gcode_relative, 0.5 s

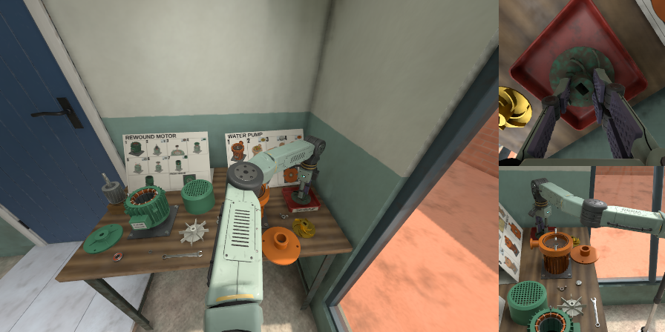R 774 -368 57, 0 0 -100, 70 -71 0, 28. Base. Camera 244 -16 600, 82 -15 -56, -18 -98 0

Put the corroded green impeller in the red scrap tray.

G91 G1 X0.5 Y-0.6 Z-17.3 A0.0 B0.0 C0.0 S0.0
